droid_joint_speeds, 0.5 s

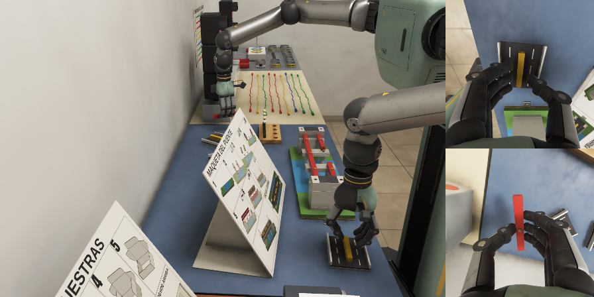R joints 96 42 -122 61 -67 17 2, 620 -439 90, 0 0 -100, -31 95 0, 9, tips 0 -14 145, 23 13 146, 0 13 147, -23 12 146. L joints 92 78 -118 126 -69 -14 -56, 347 375 60, 0 0 -100, 98 -19 0, 24, tips 0 22 145, 23 -20 146, 0 -20 147, -23 -20 146. Torso joints 721. Base. Camera 651 1081 636, -1 -90 -43, -100 3 -3

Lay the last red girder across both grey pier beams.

[0.20, 0.18, 0.11, 0.70, -0.14, -0.22, 0.07, 1.00, 0.000, 0.000, 0.000, 0.000, 0.000, 0.000, 0.000, 0.000, 0.000, 0.000, 0.000, 0.000, 0.00, 0.00, 0.00, 0.00, 0.00, 0.00, 0.00, 0.81, 0.000, 0.000, 0.000, 0.000, 0.000, 0.000, 0.000, 0.000, 0.000, 0.000, 0.000, 0.000, 0.000, 0.000, 0.000, 0.000]
